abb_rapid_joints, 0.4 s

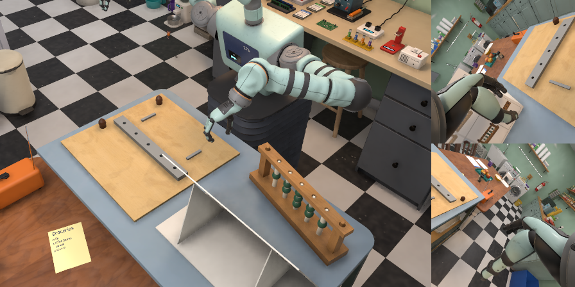R joints 54 139 -19 113 148 -74 40, 411 -375 293, 0 0 -100, 100 0 0, 81, tips 13 -10 103, 18 89 104, 3 90 105. L joints 94 98 -57 116 115 -83 56, 512 300 188, 0 3 -100, -97 24 0, 42, tips 13 -12 105, 18 -67 105, 3 -67 105. Torso joints 159. Base. Camera 1132 942 993, -50 -53 -69, -75 66 4
T_ROB_R: MoveAbsJ [53.9,139.0,-19.0,113.5,147.8,-73.7,40.3], vmax, fine, tool0;
T_ROB_R: g_MoveTo 80.6;
T_ROB_R: Set_thumb [12.6,-10.3,103.3];
T_ROB_R: Set_index [17.8,89.0,104.3];
T_ROB_R: Set_middle [3.4,89.6,105.3];
T_ROB_L: MoveAbsJ [93.8,97.5,-57.2,116.5,115.0,-82.6,56.2], vmax, fine, tool0;
T_ROB_L: g_MoveTo 41.8;
T_ROB_L: Set_thumb [12.9,-12.3,104.6];
T_ROB_L: Set_index [18.0,-66.7,105.1];
T_ROB_L: Set_middle [3.4,-66.7,105.4];
Set_torso [159.1];
Set_base [0.0,0.0,0.0];

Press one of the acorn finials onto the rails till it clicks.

T_ROB_R: MoveAbsJ [54.2,139.1,-19.0,113.3,148.2,-74.0,40.2], vmax, fine, tool0;
T_ROB_L: MoveAbsJ [100.8,81.9,-60.5,114.0,110.3,-89.3,70.2], vmax, fine, tool0;
T_ROB_L: g_MoveTo 42.0;
T_ROB_L: Set_thumb [13.0,-12.6,104.7];
T_ROB_L: Set_index [18.0,-66.0,105.2];
T_ROB_L: Set_middle [3.3,-66.3,104.9];
Set_torso [157.7];
